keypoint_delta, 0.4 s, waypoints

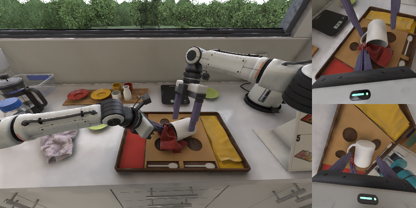R 112 382 352, -13 92 -38, 42 -29 -86, 100. L 23 424 352, 56 73 38, 58 -1 -82, 2. Base. Head -3 39. Camera 467, 0 63 78, 100 0 0

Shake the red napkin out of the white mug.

R468497506565509488547487504 L501499499496500507501499499 B500500500
